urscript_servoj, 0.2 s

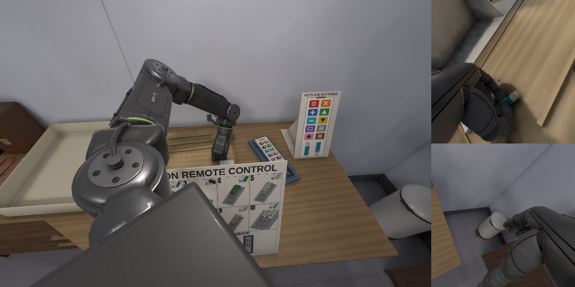R joints 123 49 -98 114 83 -81 66, 505 -160 380, 0 0 -100, 100 0 0, 81, tips 13 -10 103, 18 89 104, 3 89 105, -11 90 102, -24 88 86. L joints 86 65 -125 82 122 -79 -142, 364 401 7, 0 0 -100, 83 56 0, 1, tips 15 -29 90, 15 -47 92, 6 -37 57, -8 -34 51, -17 -33 46. Torso joints 692. Base. Head 53 49. Camera 100 63 599, 39 52 -76, 80 -61 0
servoj([2.1447, 0.8548, -1.7130, 1.9861, 1.4460, -1.4112, 1.1458]) # right
rq_move(0) # right
set_thumb([0.013, -0.010, 0.103]) # right
set_index([0.018, 0.089, 0.104]) # right
set_middle([0.003, 0.089, 0.105]) # right
set_ring([-0.011, 0.090, 0.102]) # right
set_little([-0.024, 0.088, 0.086]) # right
servoj([1.4938, 1.1326, -2.1738, 1.4225, 2.1314, -1.3751, -2.4815]) # left
rq_move(252) # left
set_thumb([0.015, -0.029, 0.090]) # left
set_index([0.015, -0.047, 0.092]) # left
set_middle([0.006, -0.037, 0.057]) # left
set_ring([-0.008, -0.034, 0.051]) # left
set_little([-0.017, -0.033, 0.046]) # left
set_torso([0.692])
set_base([0.000, 0.000, 0.0000])
set_head([0.9204, 0.8610])

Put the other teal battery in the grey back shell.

servoj([2.1451, 0.8554, -1.7129, 1.9870, 1.4461, -1.4114, 1.1462]) # right
servoj([1.5423, 1.1691, -2.1628, 1.4677, 2.1196, -1.4166, -2.4430]) # left
rq_move(254) # left
set_thumb([0.016, -0.033, 0.088]) # left
set_index([0.016, -0.044, 0.089]) # left
set_middle([0.005, -0.037, 0.055]) # left
set_ring([-0.008, -0.034, 0.050]) # left
set_little([-0.017, -0.033, 0.045]) # left
set_base([0.000, 0.000, 0.0004])
